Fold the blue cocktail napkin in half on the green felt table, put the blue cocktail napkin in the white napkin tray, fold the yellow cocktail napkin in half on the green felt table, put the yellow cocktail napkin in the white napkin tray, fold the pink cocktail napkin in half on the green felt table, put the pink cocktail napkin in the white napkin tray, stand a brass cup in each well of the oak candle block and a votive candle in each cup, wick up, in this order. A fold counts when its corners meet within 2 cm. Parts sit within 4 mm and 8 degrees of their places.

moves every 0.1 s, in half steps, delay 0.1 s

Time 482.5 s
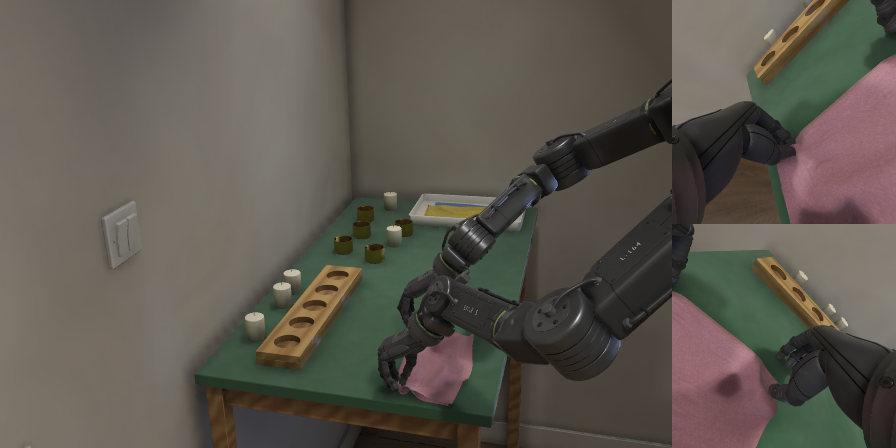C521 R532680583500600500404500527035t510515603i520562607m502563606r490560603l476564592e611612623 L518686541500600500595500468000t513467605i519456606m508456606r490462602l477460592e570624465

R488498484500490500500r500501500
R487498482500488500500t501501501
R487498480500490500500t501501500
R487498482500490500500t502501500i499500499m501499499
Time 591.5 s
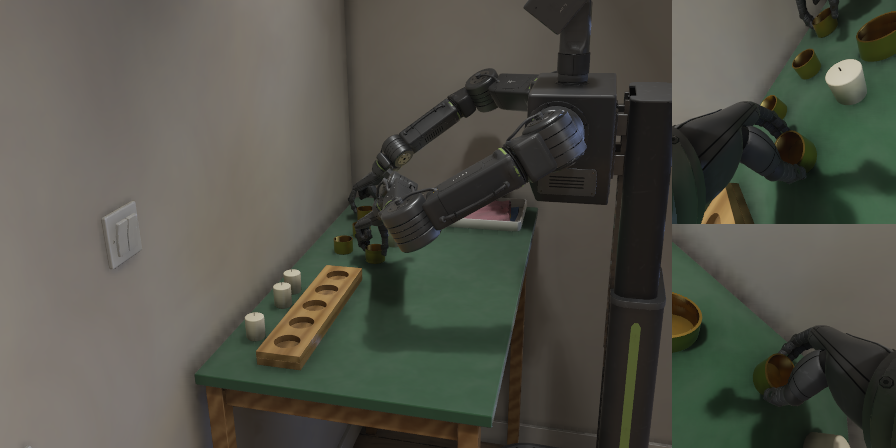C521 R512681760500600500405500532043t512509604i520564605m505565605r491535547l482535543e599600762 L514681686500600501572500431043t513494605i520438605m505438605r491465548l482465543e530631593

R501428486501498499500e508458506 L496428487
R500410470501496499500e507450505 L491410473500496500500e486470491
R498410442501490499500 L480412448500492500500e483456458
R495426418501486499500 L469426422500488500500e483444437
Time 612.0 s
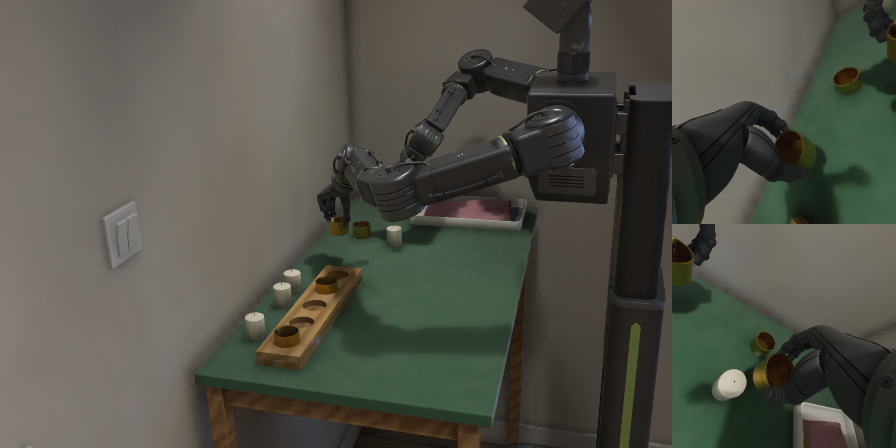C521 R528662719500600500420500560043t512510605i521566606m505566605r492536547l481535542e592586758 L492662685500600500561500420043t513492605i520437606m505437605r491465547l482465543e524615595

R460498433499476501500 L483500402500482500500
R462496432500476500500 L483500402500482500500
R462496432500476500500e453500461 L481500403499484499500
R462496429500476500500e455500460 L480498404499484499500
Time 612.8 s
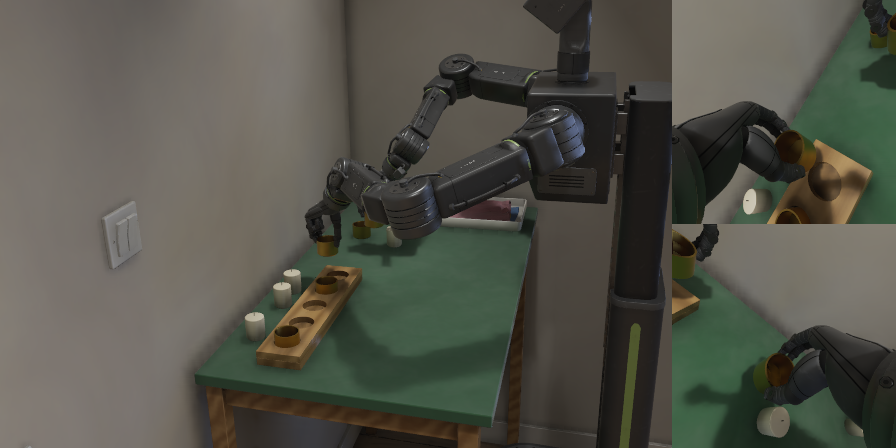C521 R515662697500600500407500536043t512510605i521566606m505566605r492536547l481535542e577586746 L485662654500600500574500433043t513492605i520437606m505437605r491465547l482465543e528614568

R465496429500476500500e462504453 L481498406500484500500
R465496429500476500500e464504452 L481496406499486499500
R465498429500476500500e464506449 L481498406499486499500
R466498428499478501500e465506448 L481498406499486499500
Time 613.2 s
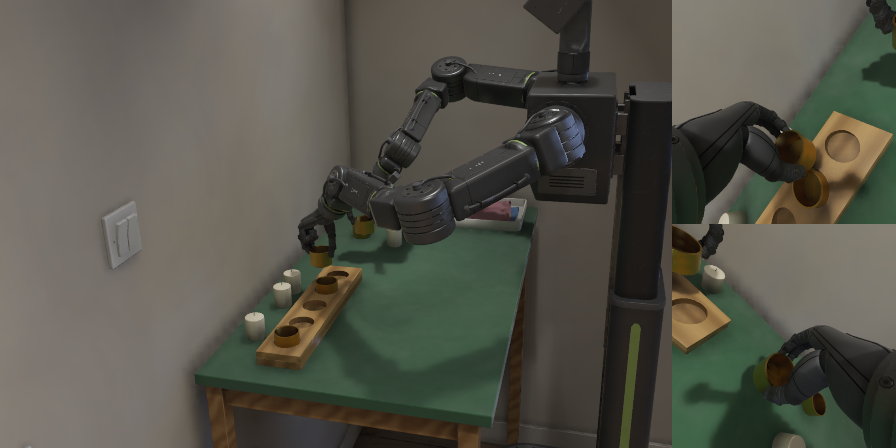C521 R508662685501600500403501523043t513510604i521566606m505566605r492536547l481535542e571587738 L482662638500600500580500440043t513492605i520437606m505437605r491465547l482465543e533612557

R466498428499478501500 L481498406499486501500
R466496428500478503500 L481496406499484501500
R466496428500478503500 L483496407500486500500
R469496428500480503500 L481496409500486500500
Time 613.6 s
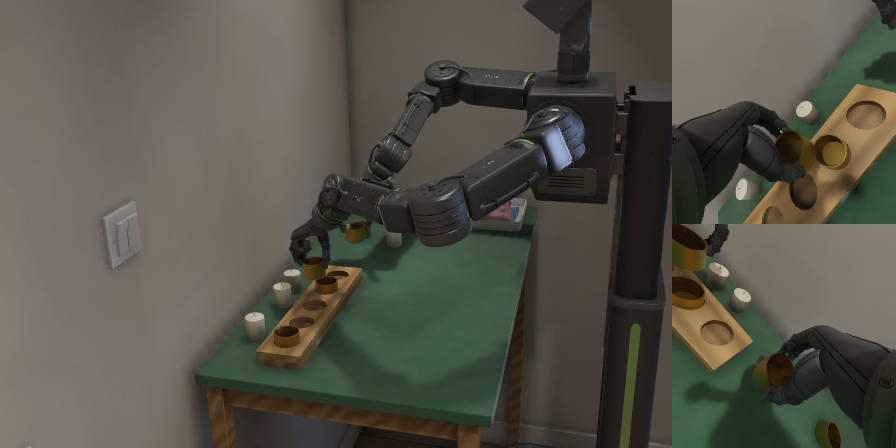C521 R502662673500600500401500510043t513510604i521566606m505566605r492536547l481535542e565588730 L478662623500600500585500447043t513492605i520437606m505437605r491465547l482465543e538610548

R469498428499480501500e473508438 L483498407500486500500
R469498428499480501500 L483498407499486501500e530484464
R471500427499480501500 L483500407499488501500e528478466
R472504428499482501500 L484504409499488501500e525480471
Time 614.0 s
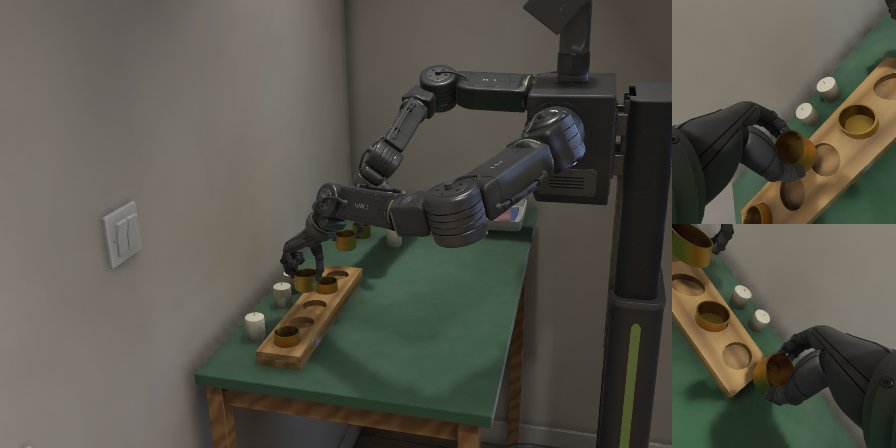C521 R496662661500600500400500499043t513510604i521566606m505566605r492536547l481535542e561589720 L474663607500600500589500454043t513492605i520437606m505437605r491465547l482465543e544608541

R476516435499486501500e484542444 L488516419500490500500e516490482
R478526447499490501500e488558451 L490526433500492500500e515498486
R487536465e494568470 L495536456e509508495
R495542483499496501500e499568482 L500540476
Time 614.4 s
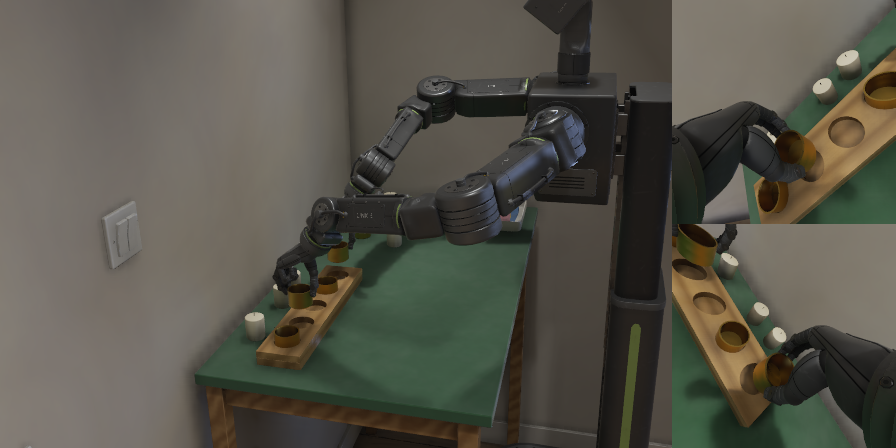C521 R492665650500600500400500490043t513510604i521566606m505566605r492536547l481535542e558594711 L472666594500600500591500458043t513492605i520437606m505437605r491465547l482465543e548605536

R500538494e503558492 L503536492
R503530500e504546496 L504528499
R503518503
L504506502
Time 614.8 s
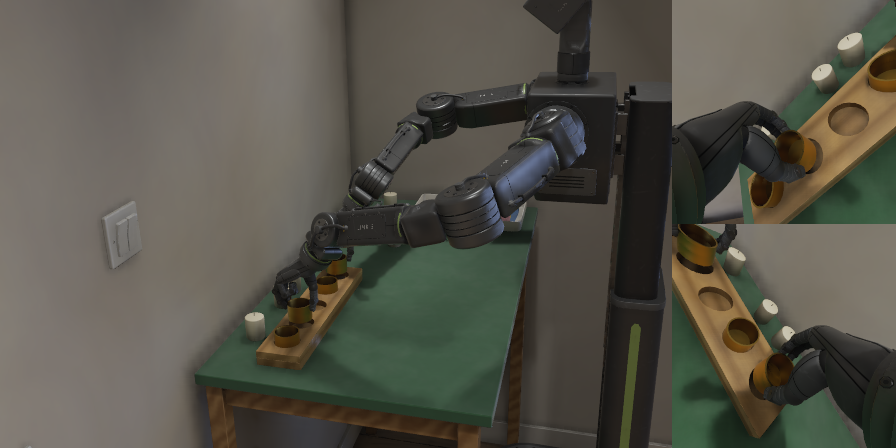C521 R491672648500600500401500489043t513510604i521566606m505566605r492536547l481535542e558604709 L471672592500600500591500459043t513492605i520437606m505437605r491465547l482465543e549606536

R504500502501500501500
hold
hold
hold
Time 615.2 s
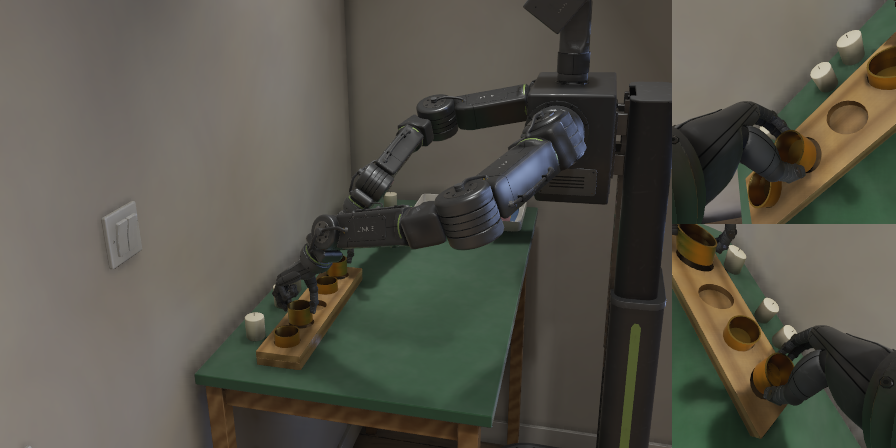C521 R491672648500600500401500489043t513510604i521566606m505566605r492536547l481535542e558605709 L471673592500600500591500459043t513492605i520437606m505437605r491465547l482465543e549607536

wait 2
R506498503 L504496504
R507498505
L504496504
Lt499484498i500508498r500499500
hold
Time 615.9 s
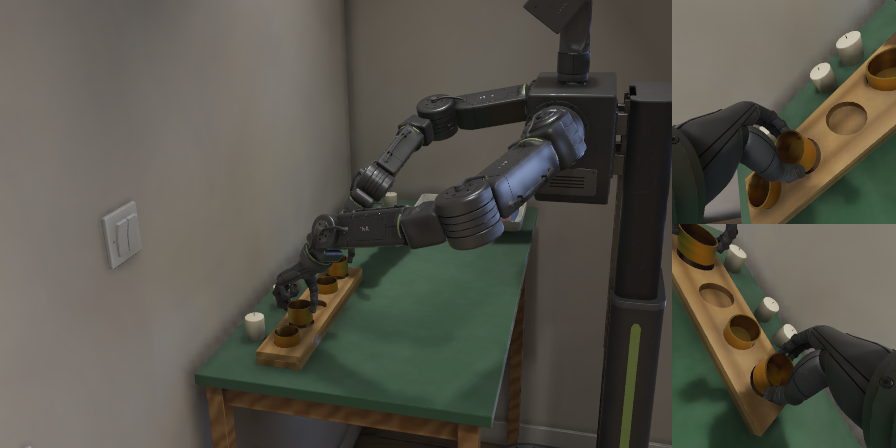C521 R491672649500600500401500489043t513510604i521566606m505566605r492536547l481535542e559605710 L472672592500600500591500459043t513492605i520437606m505437605r491465547l482465543e549607537

hold
hold
R503498503 L504498502t502483499
R503500503e503516500
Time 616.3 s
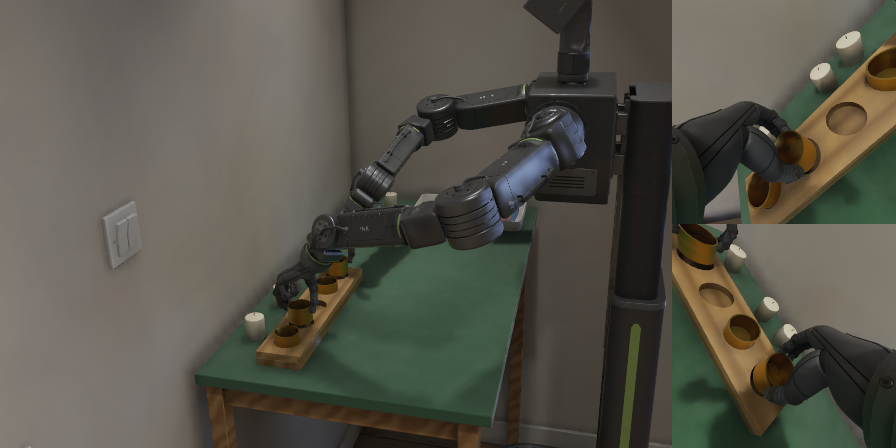C521 R491672649500600500401500489043t513510604i521566606m505566605r492536547l481535542e559605710 L472672592500600500591500459043t511492604i521437605m505437605r491464547l482465543e549607537

R503502503e504524502 L504502504
R503504503e506522503 L504502504
R503504503e504516502 L504504504
R503506503 L504504502
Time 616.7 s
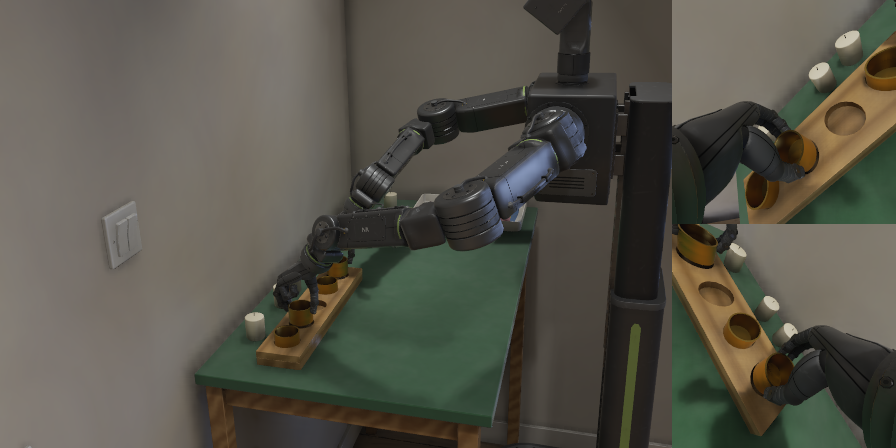C521 R491673649500600500401500489043t513510604i521566606m505566605r492536547l481535542e559608710 L472673593500600500591500459043t512492605i521437605m505437605r491464547l482465543e549607537

R503506503t501516498i498491499 L504504502
R503506503 L503504500
R504504502 L503504500t503483498
R504504502 L503506500
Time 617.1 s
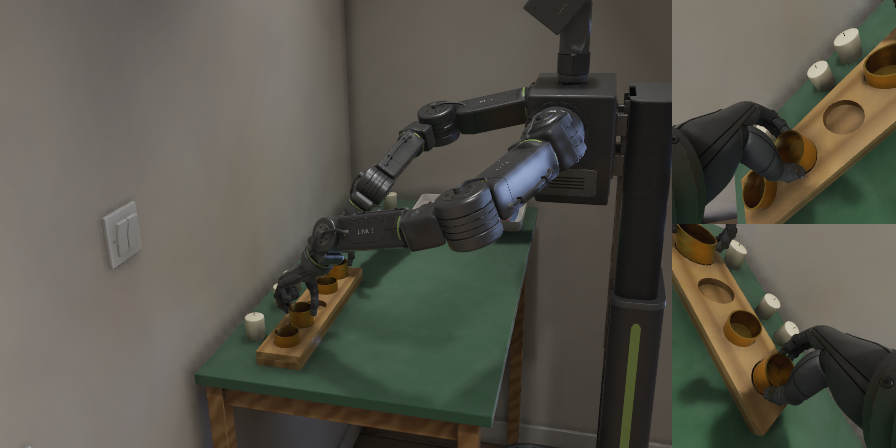C521 R491674649500600500401500489043t513510604i520566606m505566605r492536547l481535542e559609710 L472674593500600500591500459043t512492605i521437605m505437605r491464547l482465543e548608537

R503506500 L504506502
R503506500 L504506502
R503506500 L504506502t501484498
R504506502 L503506503
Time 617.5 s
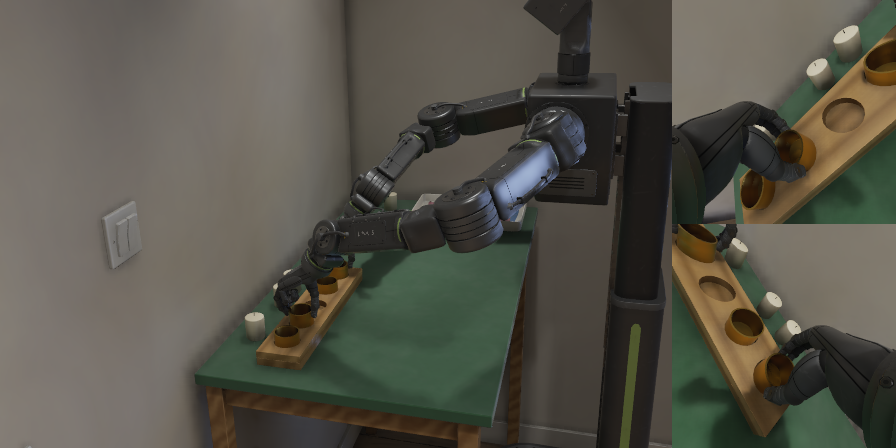C521 R491676649500600500401500489043t513510604i520566606m505566605r492536547l481535542e559610710 L472676592500600500591500459043t514492605i521437605m505437605r491464547l482465543e548608537

R503496503 L503496503
R503492503
hold
L504496502
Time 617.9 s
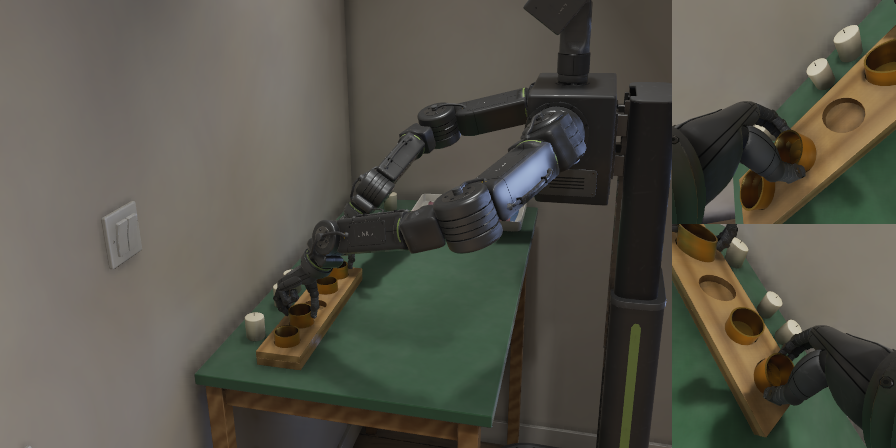C521 R491676649500600500401500489043t513510604i520566606m505566605r492536547l481535542e560610710 L472676593500600500591500459043t513493605i521437605m505437605r491464547l482465543e548608537

hold
hold
hold
R504498502 L504498502497500500500
L506498503496500501500
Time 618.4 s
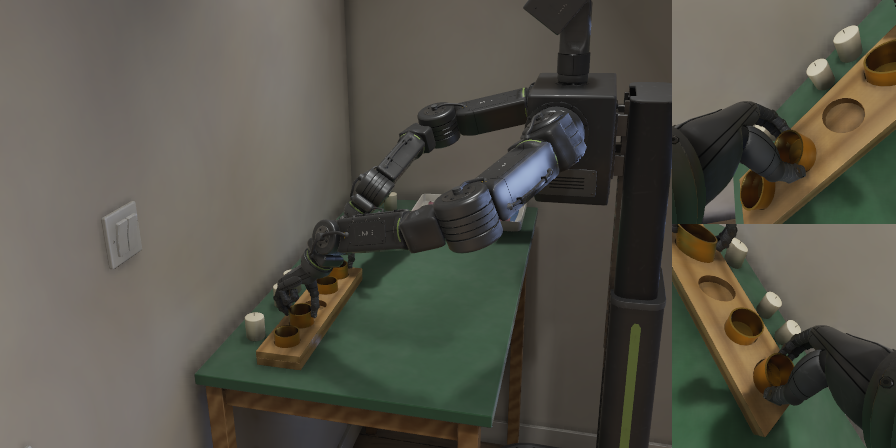C521 R491676649500600500401500489043t513510604i520566606m505566605r492536547l481535542e560610710 L472675593500600500591500459043t513492605i521437605m505437605r491464547l482465543e548608537

R506500500 L504500504491500502500
R504502499 L504502504491500502500
R504504499 L504506502
R503506500t500516498m500493499 L504508502496500501500
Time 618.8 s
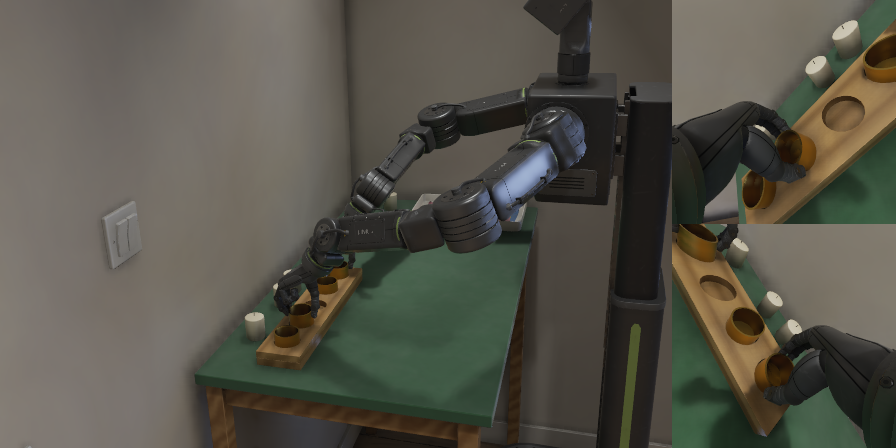C521 R491676649500600500401500489043t513510604i520566606m505566605r492536547l481535542e560610710 L472676593499600496591499459043t513492605i521437605m505437605r491464547l482465543e548609537

R503506503 L506508503
R503506503e504516499 L504508504
R503504503e504524496 L505508506
R504496502e499498496 L503496503
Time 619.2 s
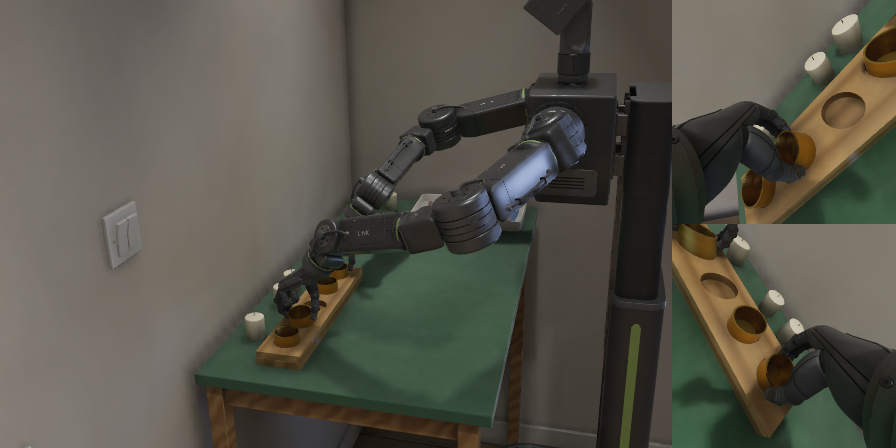C521 R491677649500600500401500489043t512510604i520566606m505566606r492536547l481535542e560612710 L472677592498600495591499459043t513492604i521437605m505437605r491464547l482465543e548609538

hold
L503494503
hold
L506496503
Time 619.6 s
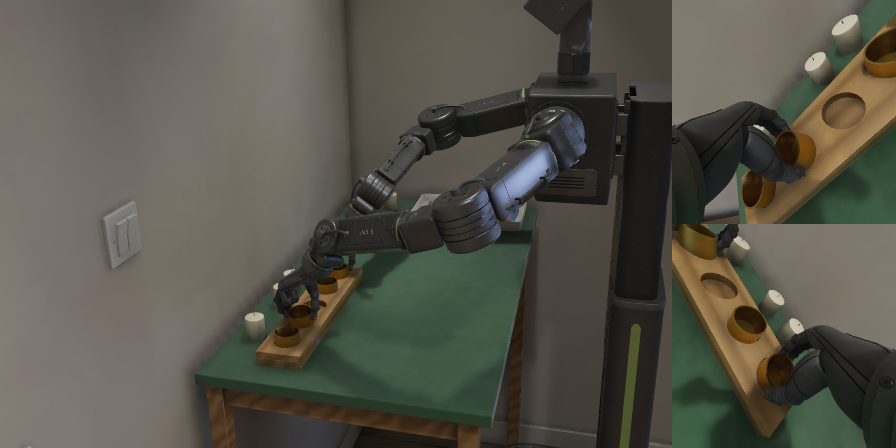C521 R491677649500600500401500489043t512510604i520566606m505566606r492536547l481535542e560611710 L472676592499600495591499459043t513493604i521437605m505437605r491464547l482465543e548609538

hold
hold
L504496504
L504494504
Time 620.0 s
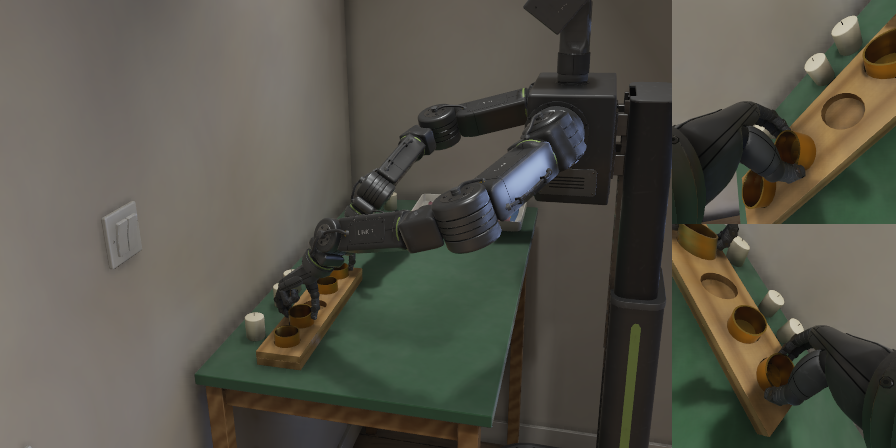C521 R492677649500600500401500489043t512510604i520566606m505566606r492536547l481535542e560611710 L472676592499600495591499459043t513492604i521437605m505437605r491464547l482465543e548609538

L503492503
L504490502499500501500
L504490502494500503500
L503488503490500504500
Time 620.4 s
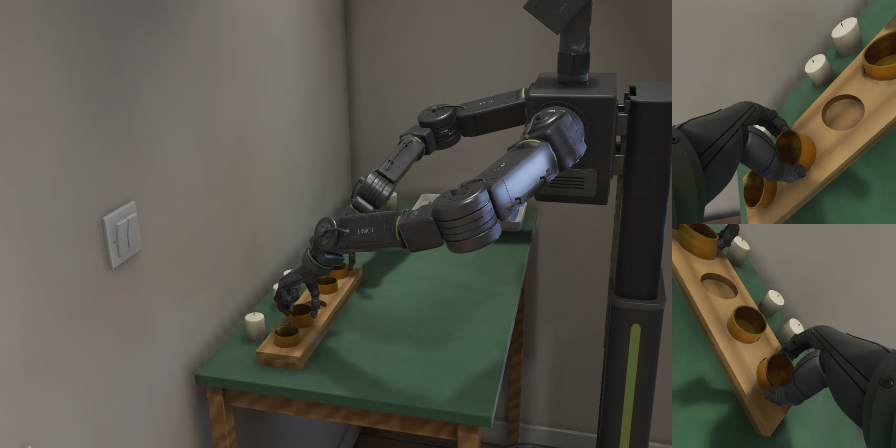C521 R492677649500600500401500489043t512510604i520566606m505566606r492536547l481535542e560611710 L472676593498600494591499459043t513493604i521437605m505437605r491464547l482465543e548609538

L503490503487500504500
L503492503486500505500
L504494504486500505500
L504496504486498505500
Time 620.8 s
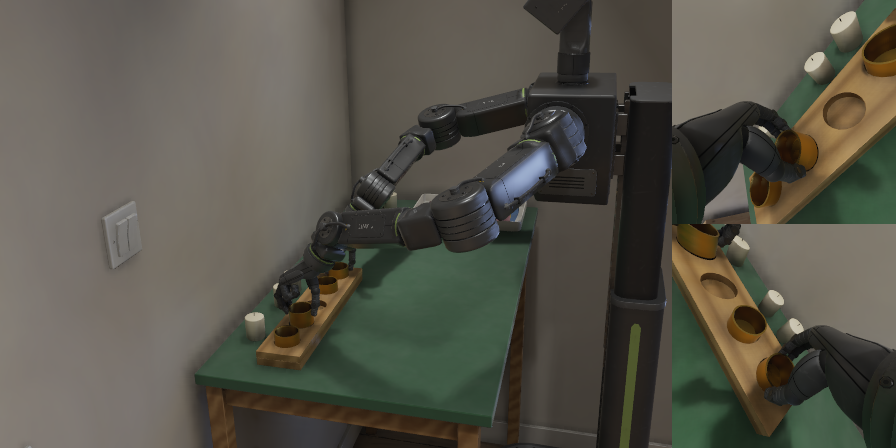C521 R492677649500600500401500489043t512510604i520566606m505566606r492536547l481535542e560611710 L472674593496599488591498459043t514493604i521437605m505437605r491464547l482465543e547609538

L504496504486498505500
L504496504488500505500
L504496504490500504500
L503496503493500504500
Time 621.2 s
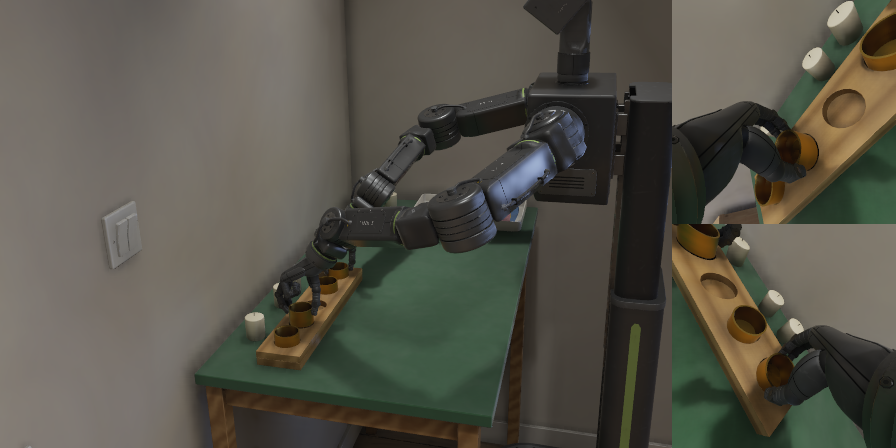C521 R492677649500600500401500489043t512510604i520566606m505566606r492536547l481535542e560611710 L472674593493598480592498460043t514493604i521437605m505437605r491464547l482465543e546609539

hold
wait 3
L503498503
hold
L504500502
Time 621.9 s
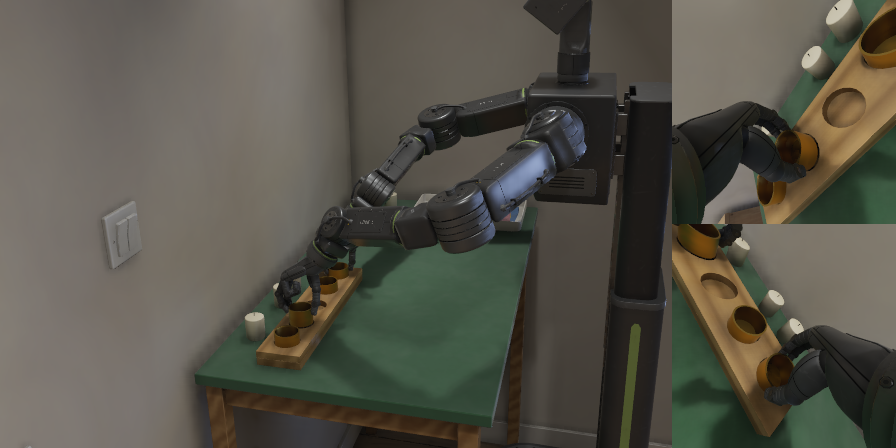C521 R492677649500600500401500489043t512510604i520566606m505566606r492536547l481535542e560611710 L472674593492597478592498460043t514493604i521437605m505437605r491464547l482465543e546610540

L504502502
L504504502t500483499i498508499
L503506500
L503504500
